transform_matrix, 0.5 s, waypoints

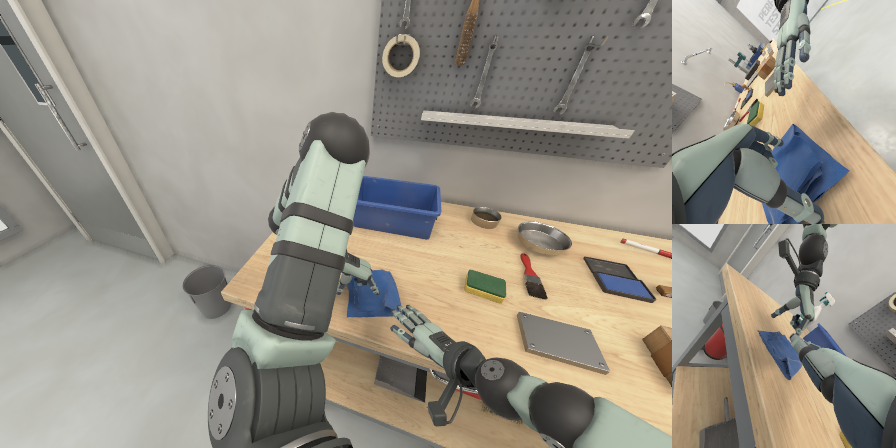R 349 249 55, -3 24 -97, 10 97 23, 25, tips 46 87 63, 23 122 80, 3 128 86, -15 122 82. L 322 430 58, 7 -2 -100, -87 48 -7, 59, tips 13 10 103, 13 -86 105, 6 -37 63, -8 -34 56. Camera 91 82 584, 35 72 -60, 90 -43 0
right matrix: -0.995 0.099 -0.026 0.349 0.090 0.967 0.238 0.249 0.048 0.234 -0.971 0.055; gripper: 0.025; thumb: 0.046 0.087 0.063; index: 0.023 0.122 0.080; middle: 0.003 0.128 0.086; ring: -0.015 0.122 0.082
left matrix: -0.483 -0.873 0.067 0.322 -0.876 0.482 -0.023 0.430 -0.012 -0.070 -0.997 0.058; gripper: 0.059; thumb: 0.013 0.010 0.103; index: 0.013 -0.086 0.105; middle: 0.006 -0.037 0.063; ring: -0.008 -0.034 0.056

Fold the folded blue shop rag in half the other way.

right matrix: -0.995 0.099 -0.032 0.314 0.090 0.971 0.220 0.298 0.053 0.216 -0.975 0.018; thumb: 0.047 0.087 0.062; index: 0.023 0.121 0.081; ring: -0.015 0.122 0.081
left matrix: -0.483 -0.873 0.067 0.322 -0.876 0.482 -0.023 0.430 -0.012 -0.070 -0.998 0.059; gripper: 0.060; index: 0.013 -0.089 0.103; middle: 0.006 -0.037 0.062
